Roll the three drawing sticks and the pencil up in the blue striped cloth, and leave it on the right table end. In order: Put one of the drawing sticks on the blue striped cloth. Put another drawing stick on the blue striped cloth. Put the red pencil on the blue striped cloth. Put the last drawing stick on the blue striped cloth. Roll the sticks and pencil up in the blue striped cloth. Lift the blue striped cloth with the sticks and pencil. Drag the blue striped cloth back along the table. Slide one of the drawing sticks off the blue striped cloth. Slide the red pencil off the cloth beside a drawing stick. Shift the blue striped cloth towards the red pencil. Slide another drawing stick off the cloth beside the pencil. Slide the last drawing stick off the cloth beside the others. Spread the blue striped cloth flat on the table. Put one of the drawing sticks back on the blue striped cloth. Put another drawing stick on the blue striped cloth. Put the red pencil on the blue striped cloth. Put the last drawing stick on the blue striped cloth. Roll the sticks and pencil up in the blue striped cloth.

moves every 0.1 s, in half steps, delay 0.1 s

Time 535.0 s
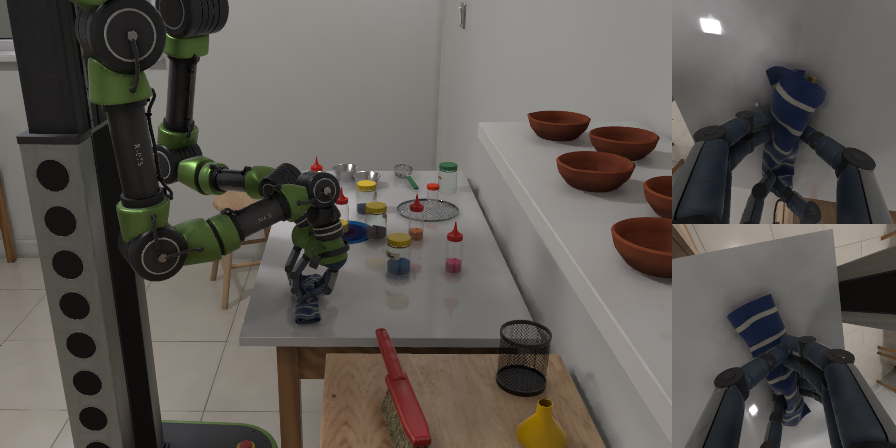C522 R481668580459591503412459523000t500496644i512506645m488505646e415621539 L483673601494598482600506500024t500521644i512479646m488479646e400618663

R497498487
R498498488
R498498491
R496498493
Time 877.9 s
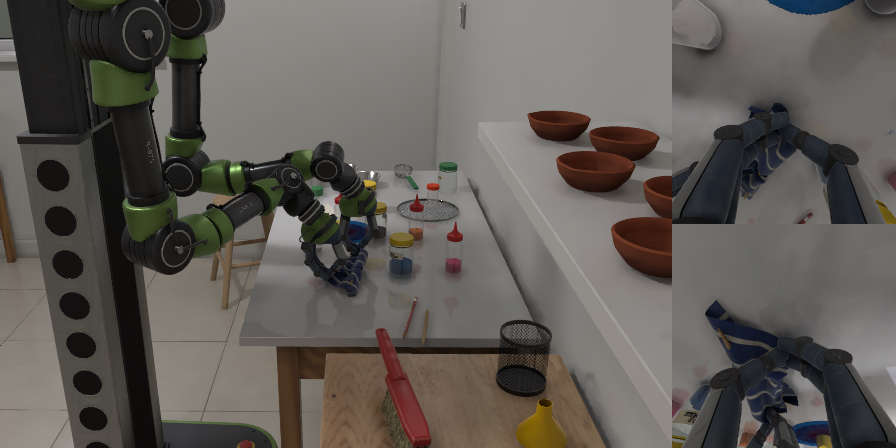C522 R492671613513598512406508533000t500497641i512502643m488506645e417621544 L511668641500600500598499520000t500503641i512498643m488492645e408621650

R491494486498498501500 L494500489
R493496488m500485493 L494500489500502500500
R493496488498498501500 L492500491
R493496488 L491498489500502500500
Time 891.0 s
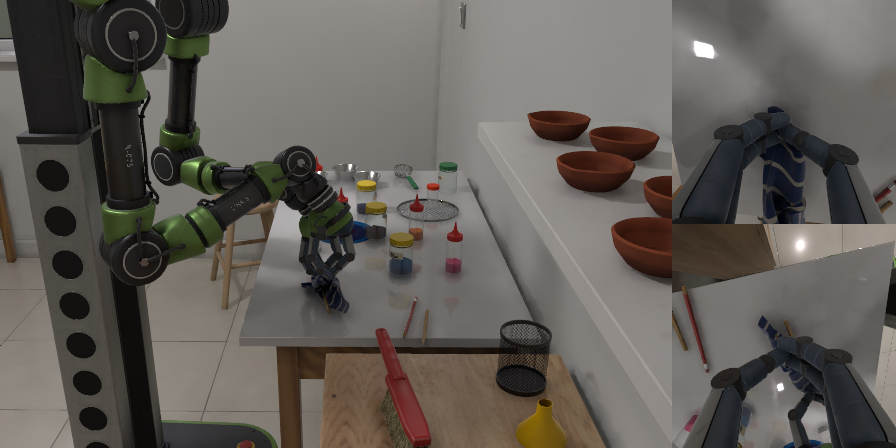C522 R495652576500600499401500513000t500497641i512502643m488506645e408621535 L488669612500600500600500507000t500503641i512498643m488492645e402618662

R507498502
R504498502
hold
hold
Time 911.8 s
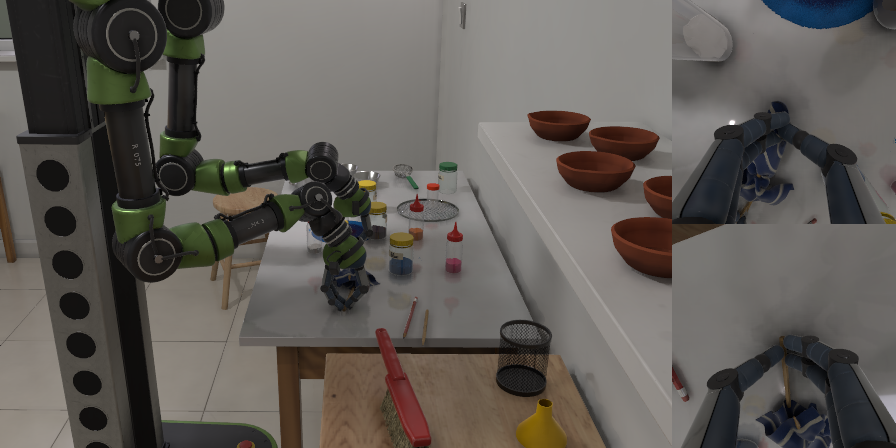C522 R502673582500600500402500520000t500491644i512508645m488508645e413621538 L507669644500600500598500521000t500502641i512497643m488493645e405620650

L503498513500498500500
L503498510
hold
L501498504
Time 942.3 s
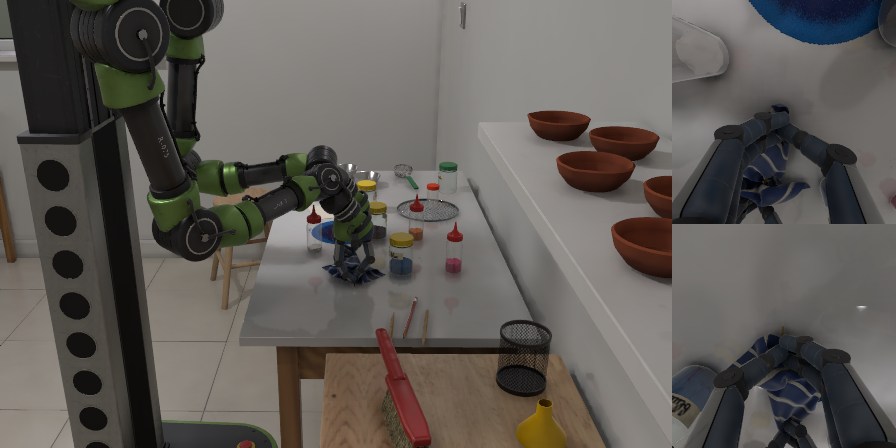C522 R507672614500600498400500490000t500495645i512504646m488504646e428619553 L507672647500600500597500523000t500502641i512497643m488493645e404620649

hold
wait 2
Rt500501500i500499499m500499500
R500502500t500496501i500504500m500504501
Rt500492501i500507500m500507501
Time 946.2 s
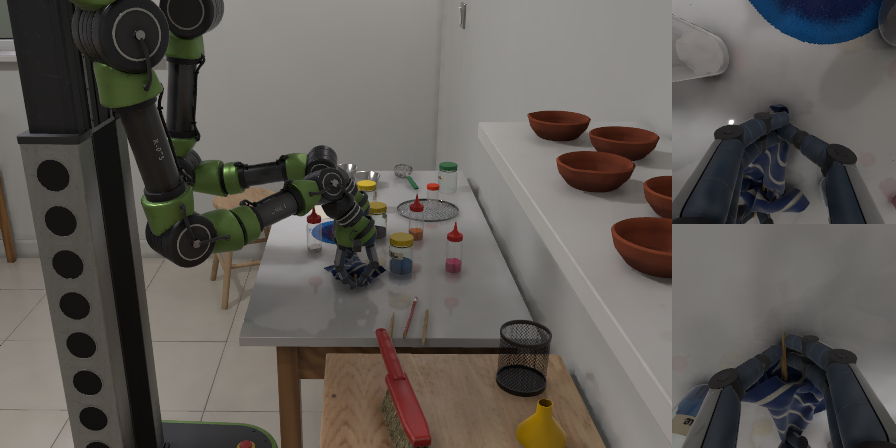C522 R508672605500600498400499491002t500490646i512509647m488509647e425620549 L507672647500600500597500523000t500502641i512497643m488493645e403620649

R504502451
R504502451500502500500i500498499
R502500449
R502500449
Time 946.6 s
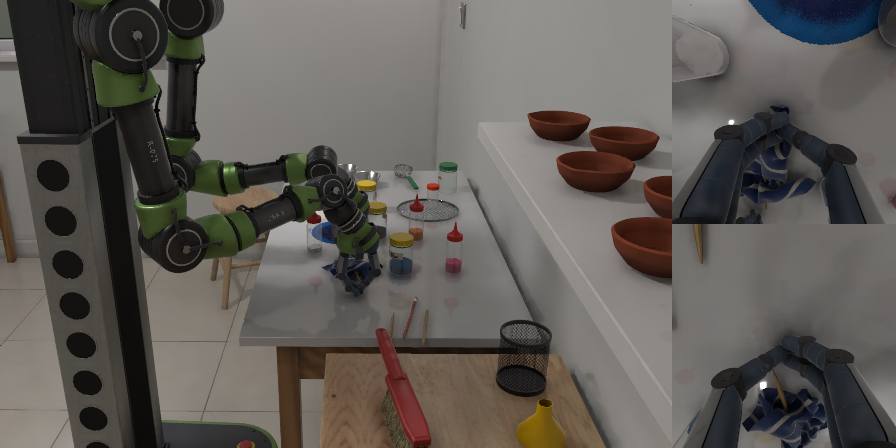C522 R509672596499600498400499491000t500495644i512505646m488505645e422621545 L507672647500600500597500523000t500502641i512497643m488493645e403620649

R502498449500502500500
R502498449
R501498450502502499500
R499498452502502499500
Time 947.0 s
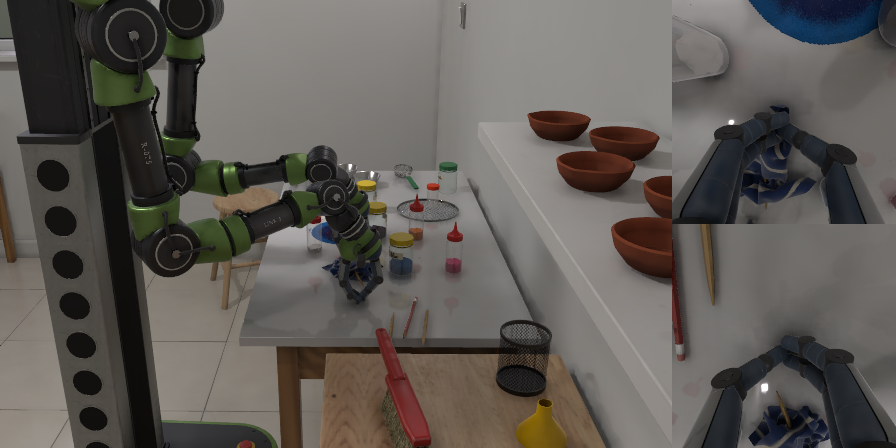C522 R510672587499600498400499493000t500495644i512505645m488505645e419621542 L507672647500600500597500523000t500502641i512497643m488493645e403620649

R501498450
R501500450500502500500
R502502452500502500500
R501502458
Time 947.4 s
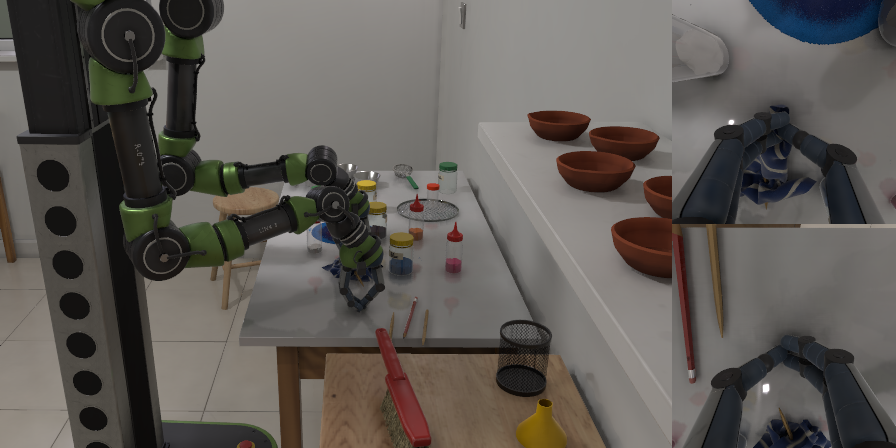C522 R510672579500600499400499494000t500495644i512505645m488505645e416621540 L507672647500600500597500523000t500502641i512497643m488493645e404620649

R499502464502502499500
R500500472
R499500477500502500500
R500500484
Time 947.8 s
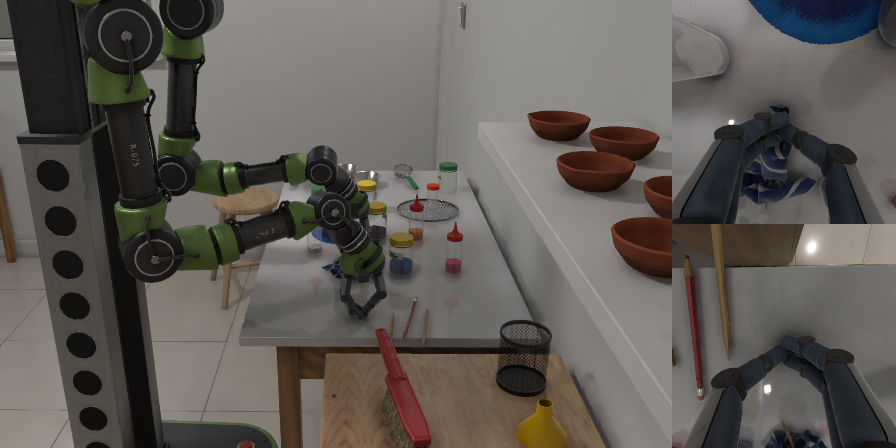C522 R511673572500600500400500495000t500495644i512505645m488505645e414621538 L507672647500600500597500523000t500502641i512497643m488493645e404620649

hold
hold
hold
R497494503t500503499i500497499m500497499
R496490508502498499500t500506497i500495498m500495498
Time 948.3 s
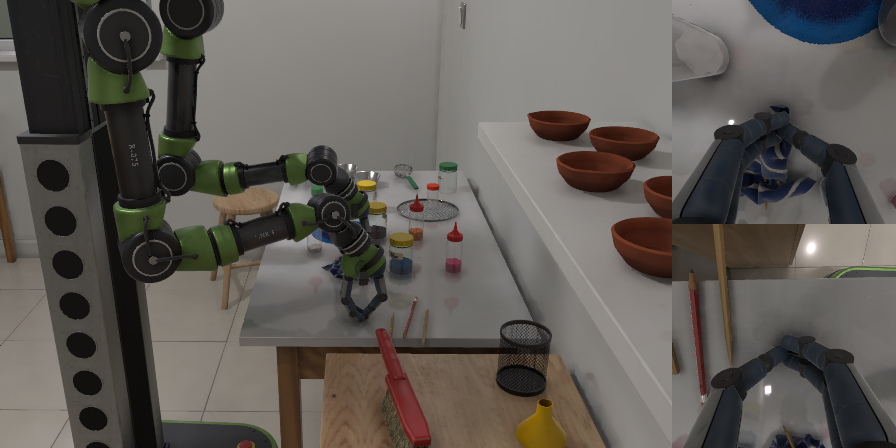C522 R511673570499600500400499495000t500495644i512505645m488505645e413621538 L507672647500600500597500523000t500502641i512497643m488493645e404620649

R500484516502496499500t500503499i500498499m500497499
R502482524500494500500t500496501i500503501m500503501
R504482536500494500500t500491502i500508501m500508501
R500484547499492498500t500492502i500507501m500507501
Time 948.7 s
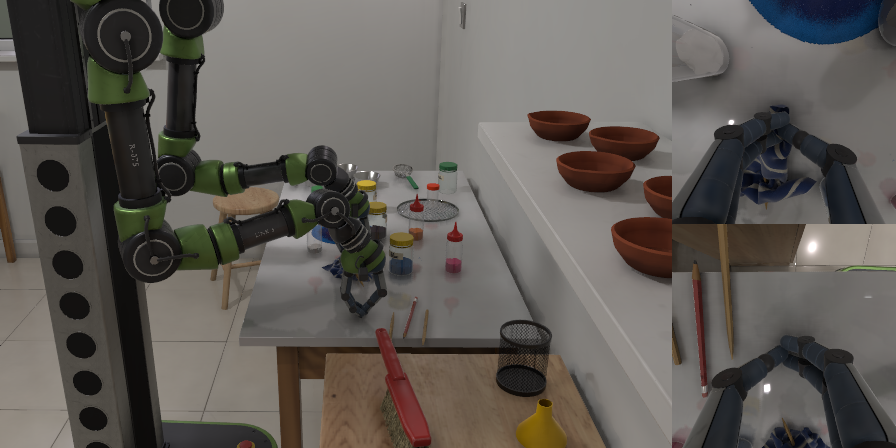C522 R511671573500600500400500494000t500495644i512505645m488505645e414621538 L507672647500600500597500523000t500502641i512497643m488493645e404620649

R499488555499490498500t500494502i500506501m500506501
R498492561500488500500t500496501m500504501
R499496562500488500500i500502500
R501496564502488499500i500502500m500502500
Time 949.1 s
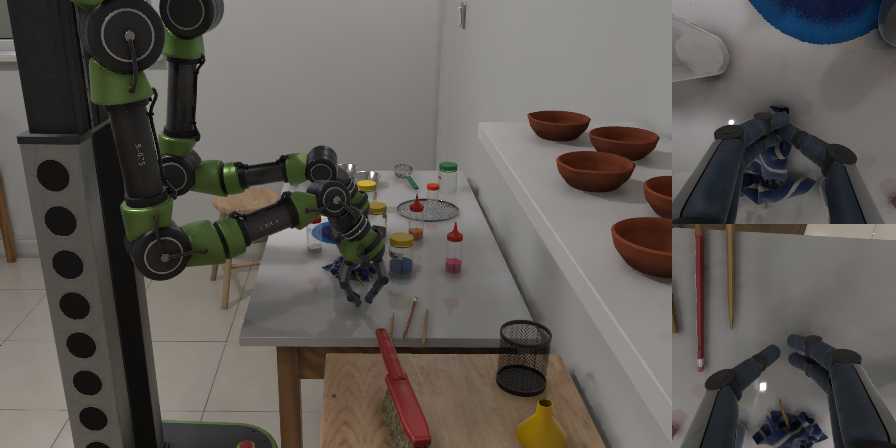C522 R511669582500600499401500488009t500487646i512512647m488512647e417621540 L507672647500600500597500523000t500502641i512497643m488493645e404620649

R501498564500488500500
R502496566503488500500t500499500i500502500m500501500
R502496566501488502500i500501500m500501500
R502496566502488499500
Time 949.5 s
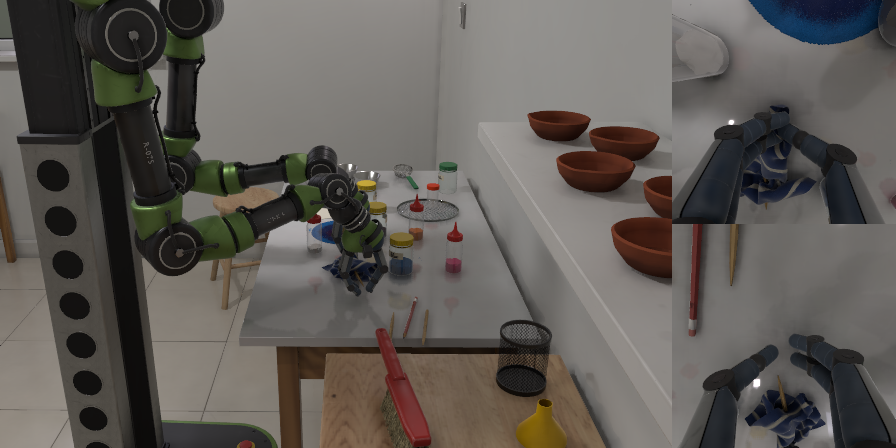C522 R512669593500600499402500481012t500485646i512514647m488514647e422621544 L507672647500600500597500523000t500502641i512497643m488493645e404620649

R498498564500488500500
R497500559500490500500
R492502550500492500500
R491502543502494499500
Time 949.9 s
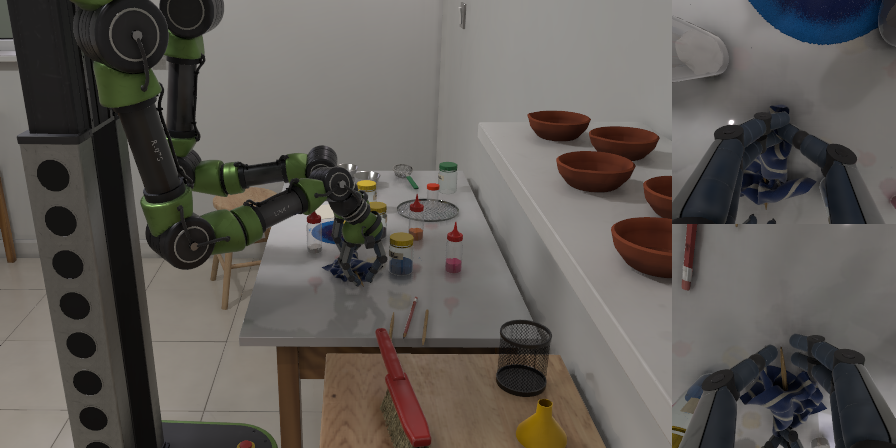C522 R512668604500600499403500474013t500484646i512515647m488514647e426620548 L507672647500600500597500523000t500502641i512497643m488493645e403620649

R491502530502494499500
R494500521
hold
hold
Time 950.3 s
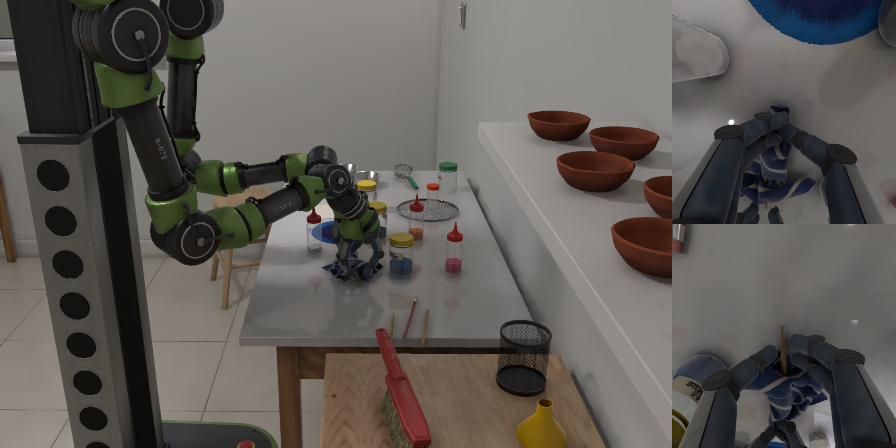C522 R511669611501600500405500470013t500484646i512515647m488514647e427619550 L507672647500600500597500523000t500502641i512497643m488493645e403620649

hold
Rt500504500i500496500m500495500
R500500500t500504498i500498499m500497499
R500502500t500510496i500493498m500493498
R501504502t500502499i500499499m500498499
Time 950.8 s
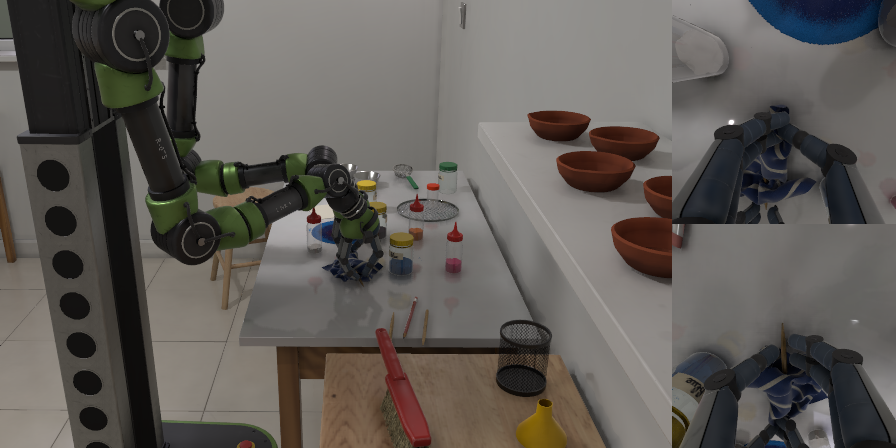C522 R511669611501600500405501470008t500487646i512513646m488512647e428619551 L507672647500600500597500523000t500502641i512497643m488493645e403620649

Rt500506498i500495498m500495498
R500504500t500497502i500500501m500501501
R499506498t500501500i500499500m500499500
R499508498t500504498i500496499m500496499
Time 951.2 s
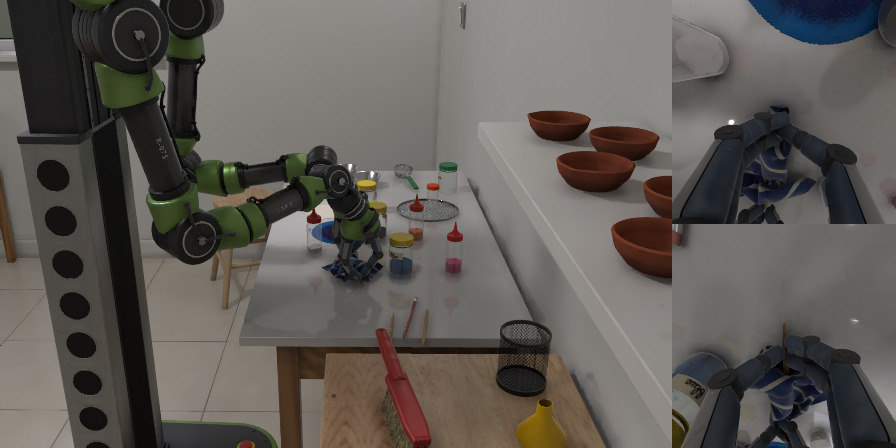C522 R511670611501600500405501470000t500492643i512509645m488508645e428619551 L507672647500600500597500523000t500502641i512497643m488493645e403620649

R500508497t500499500i500501500m500501500
R499508498t500497502i500502501m500502501
R499506498i500503502
R497506500
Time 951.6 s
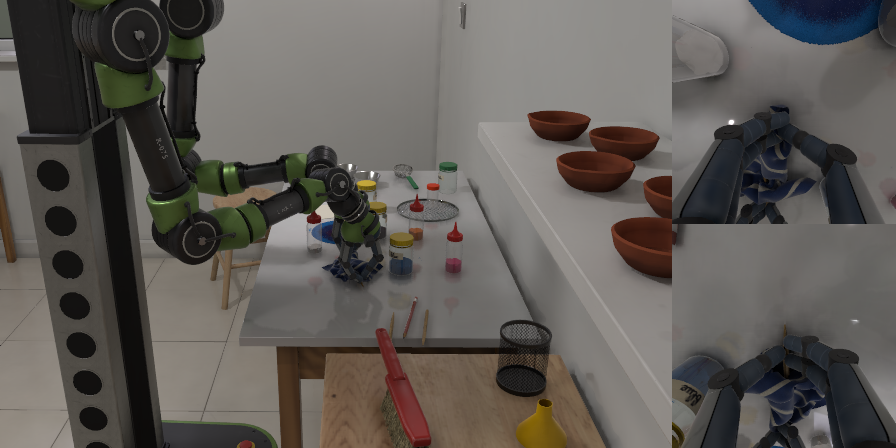C522 R511671611501600500405500470000t500492644i512509645m488508645e428619551 L507672647500600500597500523000t500502641i512497643m488493645e403620649

R497508500
R497508500
R499508498
R499506498
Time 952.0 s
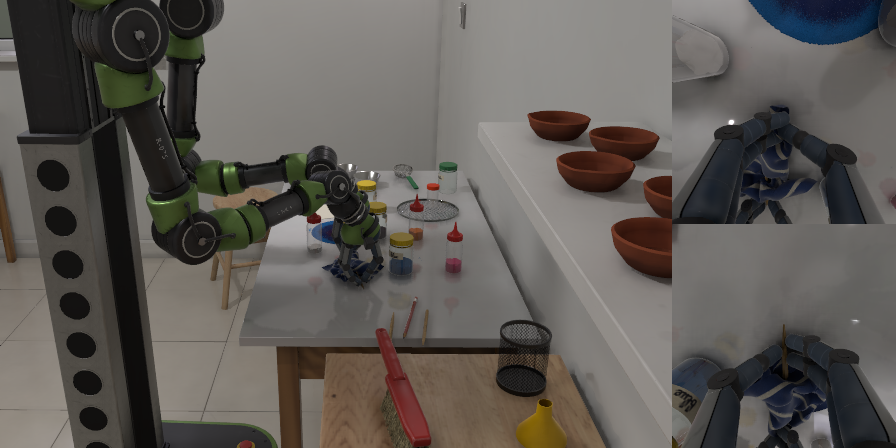C522 R511673611501600500405501470004t500489646i512510647m488510646e428619551 L507672647500600500597500523000t500502641i512497643m488493645e403620649

R499508498
R499498498t500499500
hold
hold
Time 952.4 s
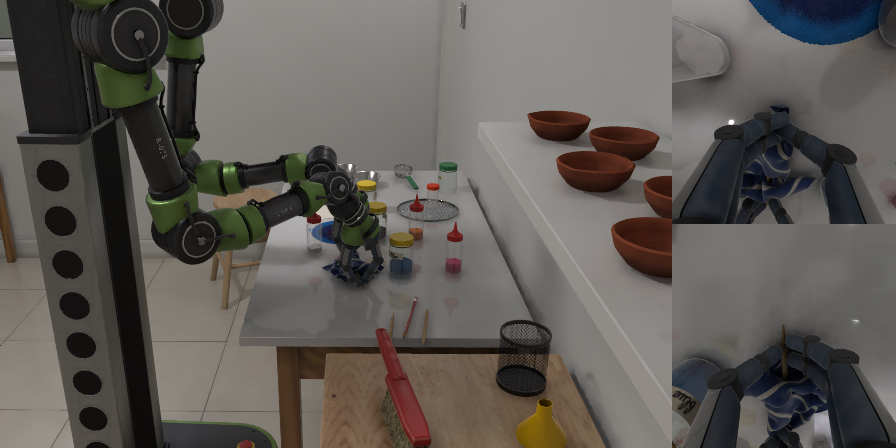C522 R511673611501600500405501470003t500490645i512510646m488510646e428619551 L507672647500600500597500523000t500502641i512497643m488493645e404620649

hold
hold
hold
hold
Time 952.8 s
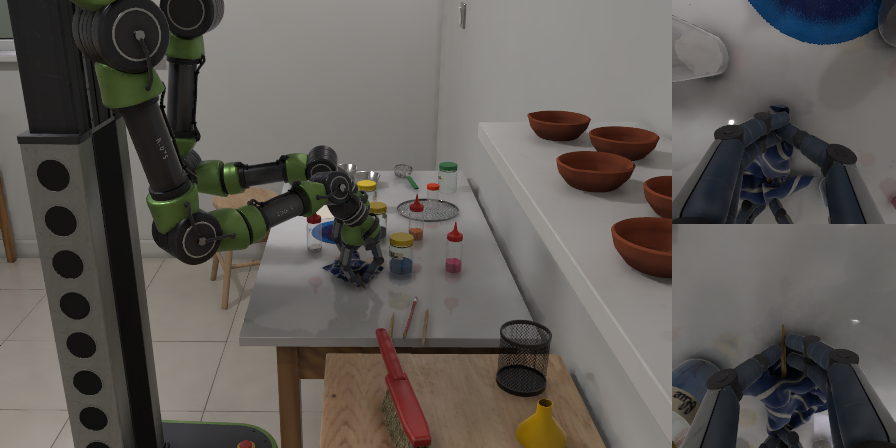C522 R511673611501600500405501470004t500489645i512510647m488510646e428619551 L507672647500600500597500523000t500502641i512497643m488493645e404620649

hold
Rt500502500i500497500m500498500
R497500500t500505500i500495500m500496500
R497502500i500495500
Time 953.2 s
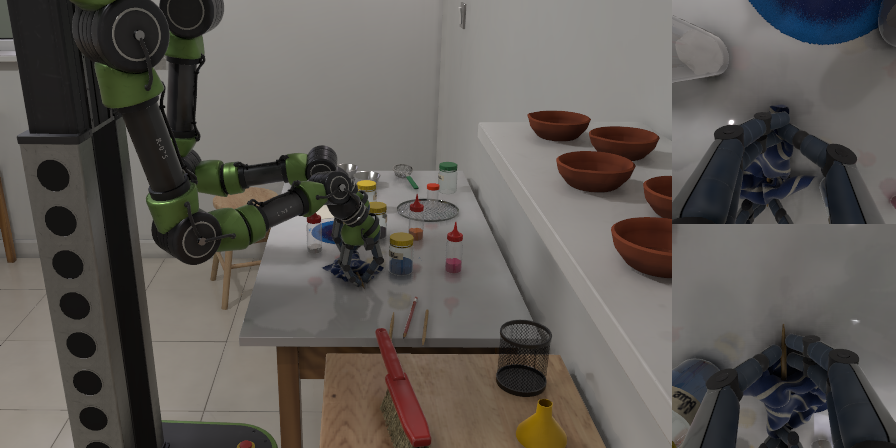C522 R511673611501600500405501470004t500489645i512510647m488509646e428619551 L507672647500600500597500523000t500502641i512497643m488493645e403620649

R497504500t500501500i500498500m500498500
Rt500502499i500498499m500498499
Rt500504499i500497499m500497499
Rt500504499
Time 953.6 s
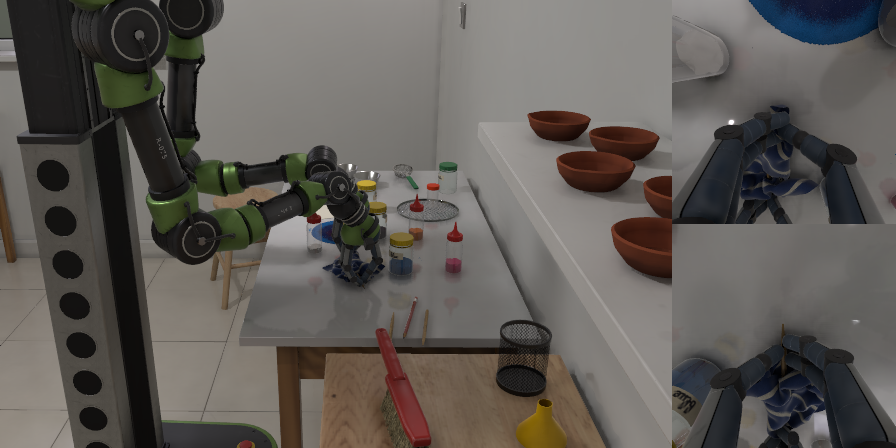C522 R511673611501600500405501470000t500491646i512507647m488508647e428619551 L507672647500600500597500523000t500502641i512497643m488493645e403620649

R499502498
hold
hold
hold
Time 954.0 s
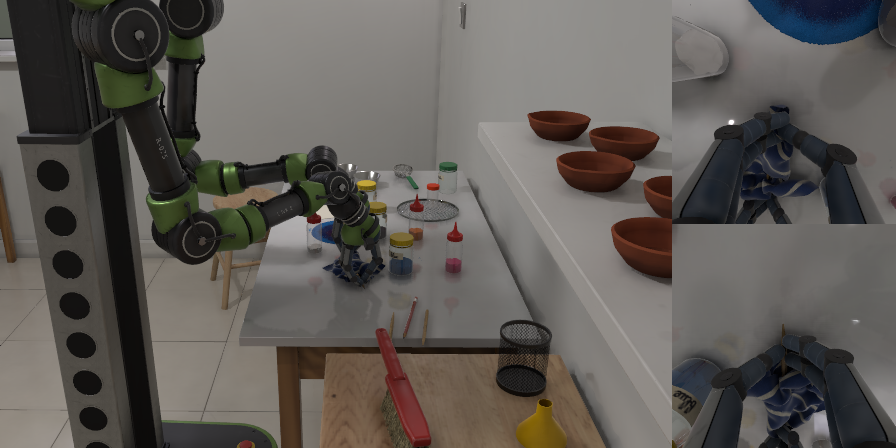C522 R511673611501600500405501470000t500492646i512507647m488508647e428619551 L507672647500600500597500523000t500502641i512497643m488493645e404620649

hold
hold
hold
hold
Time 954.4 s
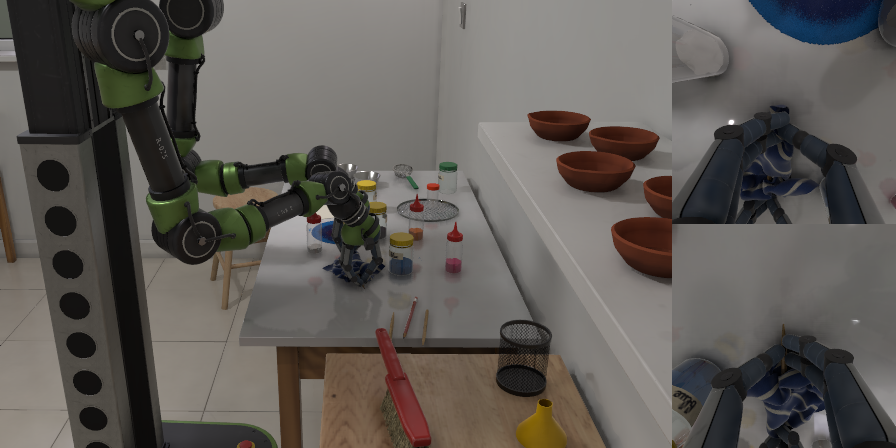C522 R511673611501600500405501470000t500492646i512507647m488508647e428619551 L507672647500600500597500523000t500502641i512497643m488493645e404620649

hold
R496502493 L499498496
R495502488501502502500 L500496490500502500500
R496502483 L500496484
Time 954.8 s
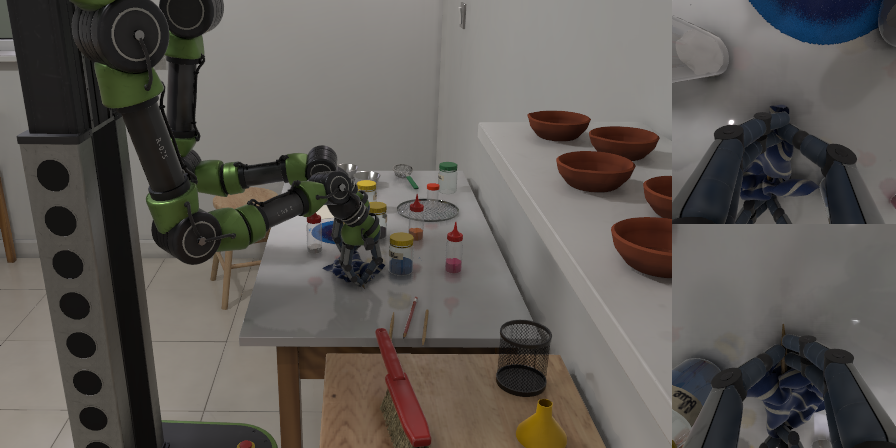C522 R511673611501600500405501470000t500492646i512507647m488507647e428619551 L507672647500600500597500523000t500502641i512497643m488493645e404620649

R496504480498504501500 L500494482500504500500
R497504477498504501500 L499494480500504500500
R497504477498504501500i500498499 L498494478500504500500
R495504475498504501500m500498499 L498494478500504500500
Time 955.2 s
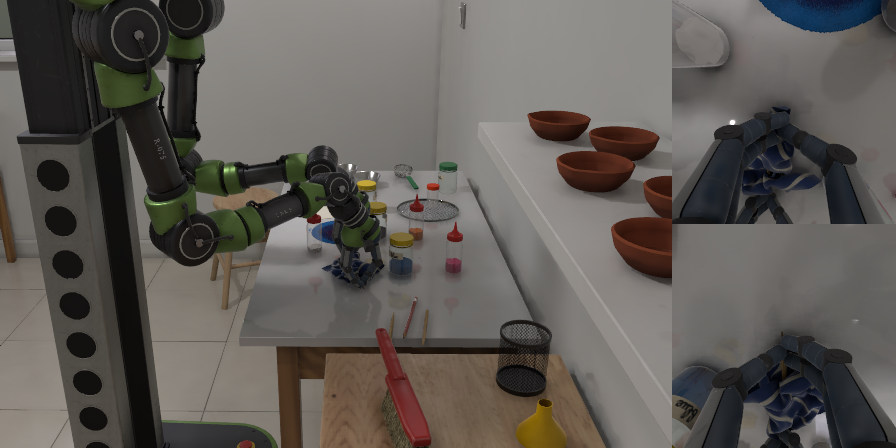C522 R511673609500600500404500472000t500494645i512505646m488506646e427619550 L507671644500600500598500521000t500502641i512497643m488493645e404620650

R495502478500504500500 L498494481500504500500
R496502480 L499494483
R497502484500502500500 L499496486500502500500
R497502490 L498496488
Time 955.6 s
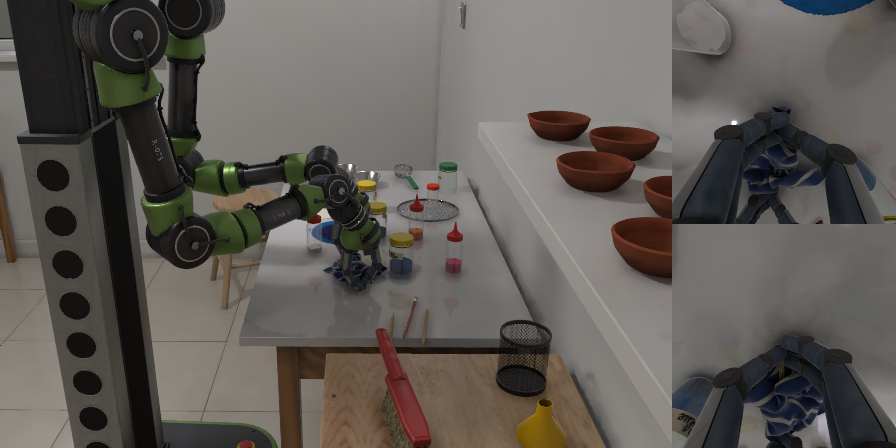C522 R511673605500600500403500474000t500494645i512505646m488506646e426620548 L507670641500600500598500519000t500502641i512497643m488493645e404620650

hold
hold
hold
hold
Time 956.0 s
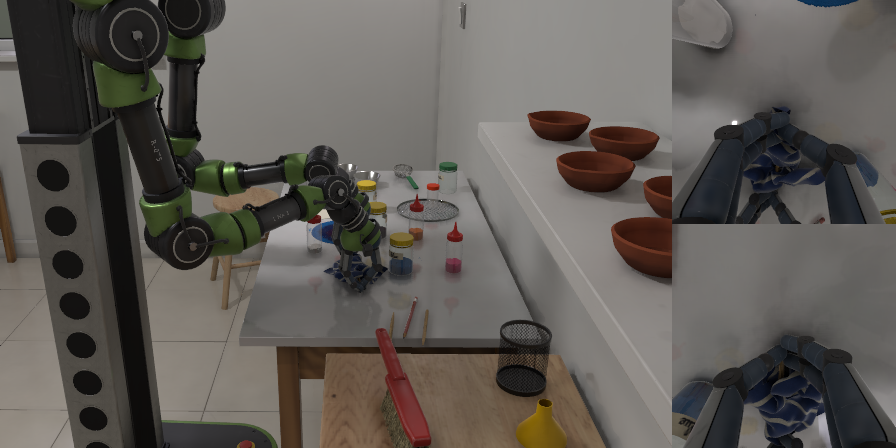C522 R511673604500600500403500475000t500495645i512505646m488506646e425620547 L507670640500600500598500518000t500502641i512497643m488493645e405620651

hold
hold
Rm500499500
Rt500498500i500502500m500502500
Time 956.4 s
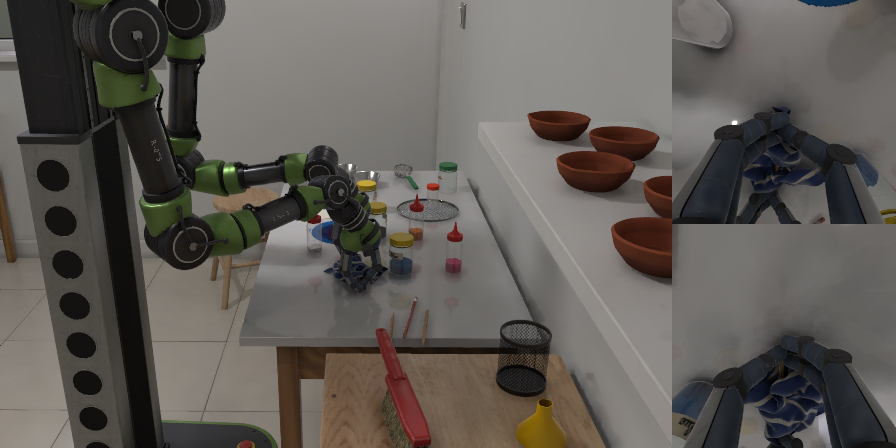C522 R511673604500600500403500475000t500495645i512505646m488506646e425620547 L507670640500600500598500518000t500502641i512497643m488493645e405620650

Rt500493500i500506500m500506500
Rt500491501i500509501m500508501
Rt500491501i500509501m500507501
Rt500492501i500508501m500505501
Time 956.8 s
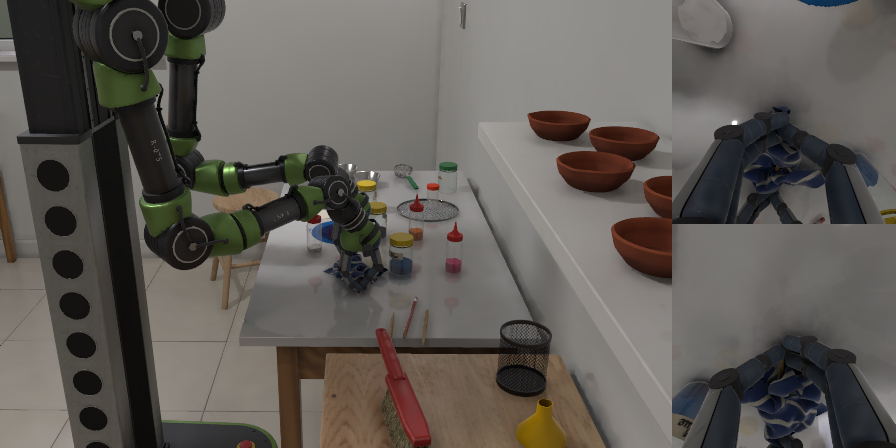C522 R511673604500600500403500475002t500491644i512508646m488509646e425620547 L507670640500600500598500518000t500502641i512497643m488493645e405620650

Rt500494501m500504500
Rt500495501i500505500
R499500498m500503500
R499496498t500498500i500501500m500501500
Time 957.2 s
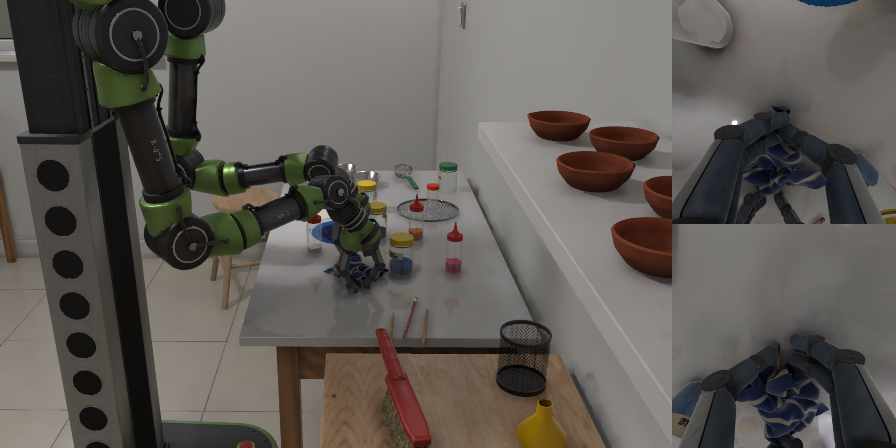C522 R511673604500600500403500475013t500485645i512515646m488514646e425620547 L507670640500600500598500518000t500502641i512497643m488493645e405620650

R499492498t500503499i500496499m500496499
Rt500508497i500492498m500493498
Rt500513495i500489497m500490497
Rt500497501i500502501m500502501
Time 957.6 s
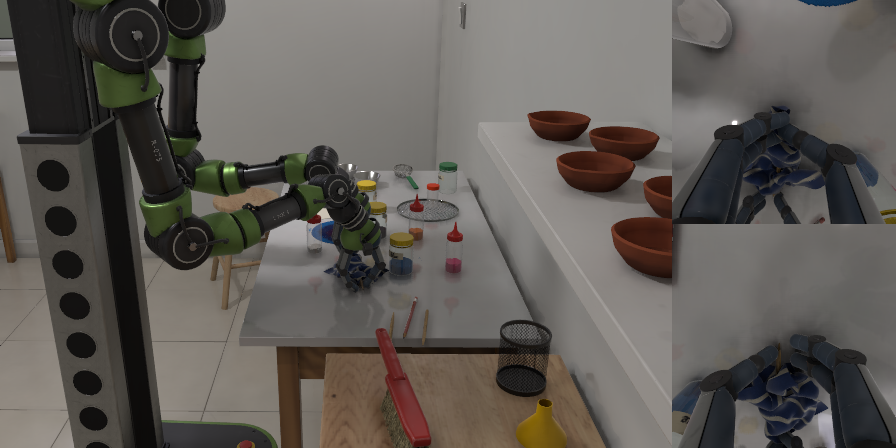C522 R511672604500600500403500475010t500486644i512513646m488512646e425620547 L507670640500600500598500518000t500502641i512497643m488493645e405620650

Rt500494503i500504502
hold
R498498501 L498500501
R500492503 L500500503
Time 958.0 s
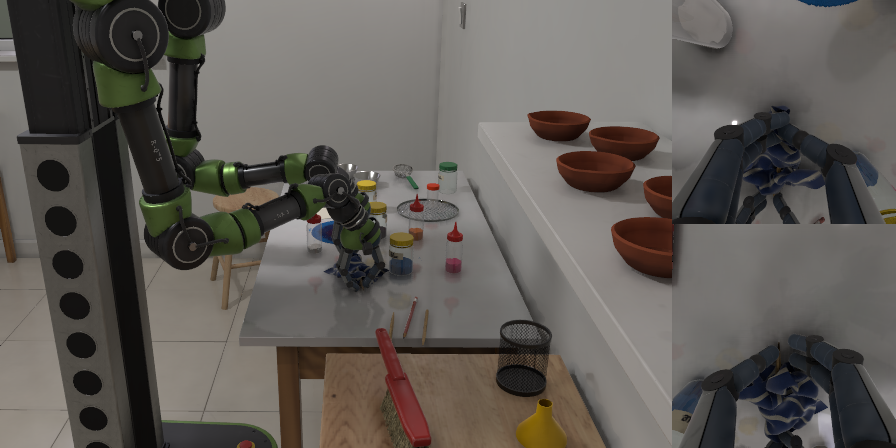C522 R511672604500600500403500475011t500485645i512513646m488513646e425620547 L507670640500600500598500518000t500502641i512497643m488493645e405620650

R499488506 L501500507502498499500
R500486510 L499498511502496499500
R501486514500498500500 L497498515
R501490520 L497498518500496500500
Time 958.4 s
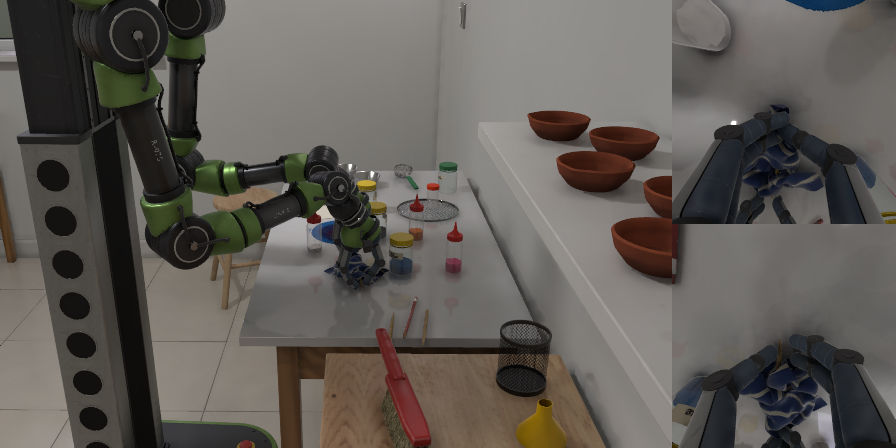C522 R511671605500600500403500475012t500485645i512514647m488514646e426620548 L507670641500600500598500519000t500502641i512497643m488493645e405620650

R501494523 L498498517500494500500
R499498524 L498498517500494500500
R499498521 L498498517500494500500
R500498518 L500498516
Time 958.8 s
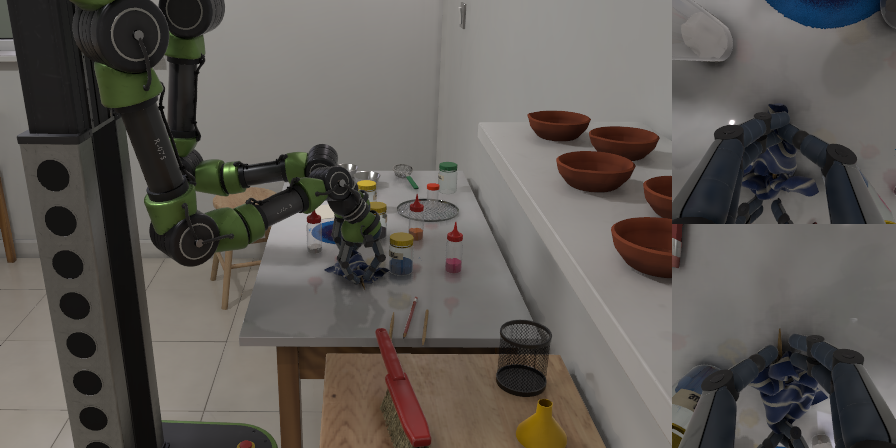C522 R511670608500600500404499474012t500485645i512514647m488514646e427619550 L507670644500600500597500522000t500502641i512497643m488493645e404620650

R500498516 L499498511502496499500
L499500506
R498498504
hold
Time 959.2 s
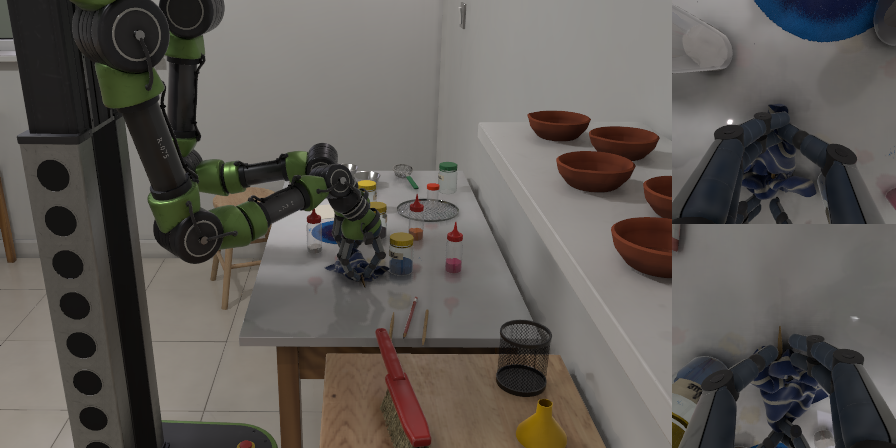C522 R511670611500600500404499474012t500485645i512514647m488514646e429619552 L507670646501600500597499525000t500502641i512497643m488493645e404620649

hold
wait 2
R500500497500502500500
R502500496500504500500
R503500495500506500500
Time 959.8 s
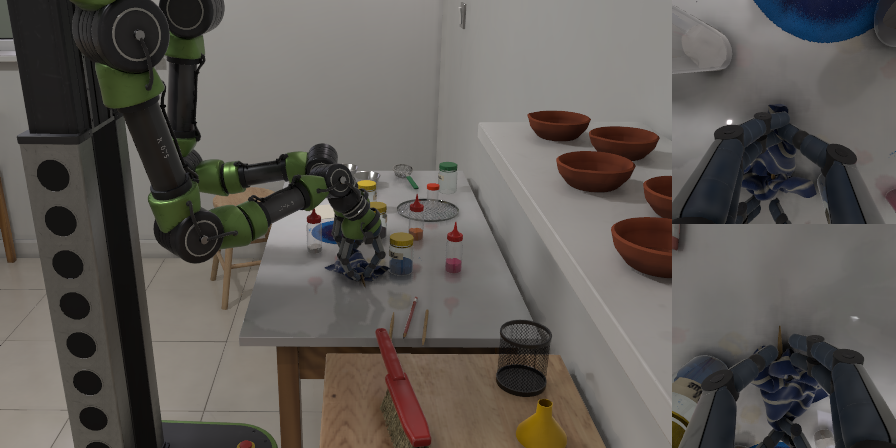C522 R512670611500600500403499474012t500485645i512514647m488514646e429619552 L507670646501600501597499525000t500502641i512497643m488493645e404620649

R502500493502508499500
R501502494502508499500
R501502494500508500500
R503500495500508500500
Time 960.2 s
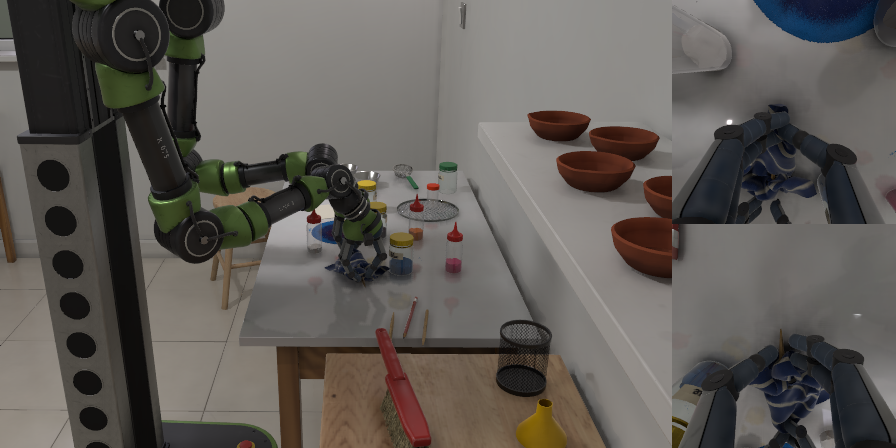C522 R512670611500600500402500478012t500485645i512514647m488514646e429619552 L507670646501600501597499525000t500502641i512497643m488493645e404620649

R505500496500506500500
R505502496500506500500
R503504497500506500500
R500506497
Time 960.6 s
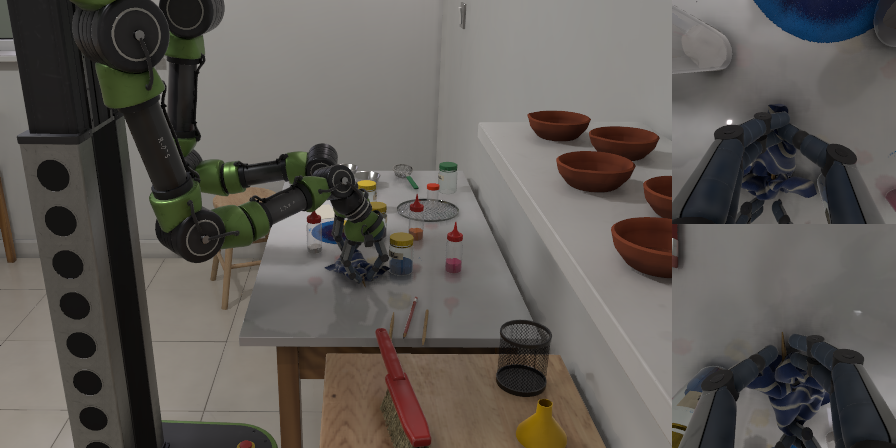C522 R513670610500600500402500483012t500485645i512514647m488514646e429619552 L507670646501600501597499525000t500502641i512497643m488493645e404620649

R499508498
R498510501502502499500
R498508507
R496504511
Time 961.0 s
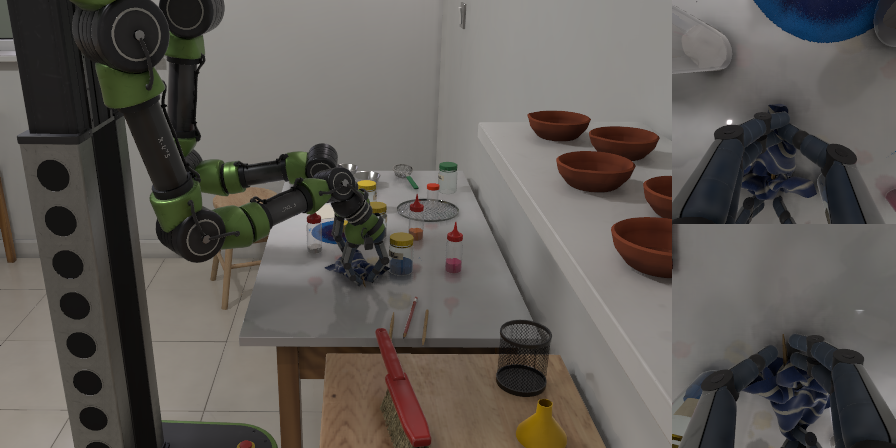C522 R513672610500600500401500484012t500485645i512514647m488514646e430619552 L507670646501600501597499525000t500502641i512497643m488493645e404620649

R496500514
R494500515
R496500514
R498500510
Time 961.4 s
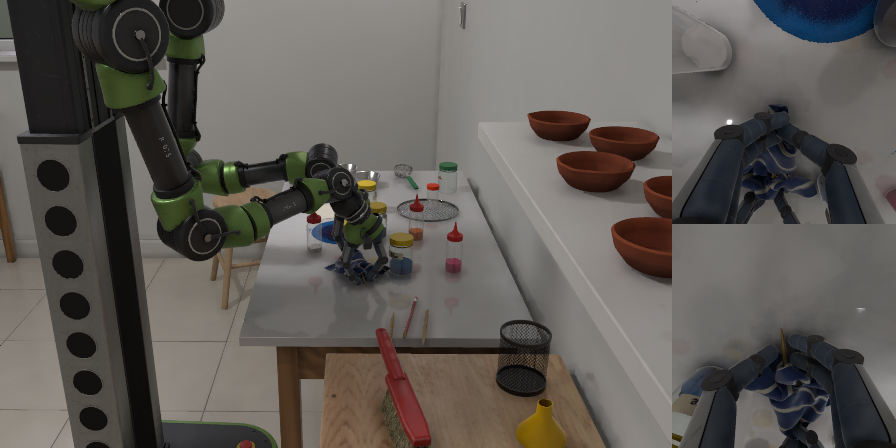C522 R513673613500600501401500485012t500485645i512514647m488514646e430618553 L507670646501600501597499525000t500502641i512497643m488493645e404620649

hold
hold
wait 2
R497502500t500504498i500497499m500497499
R497506500t500509497i500493498m500494498
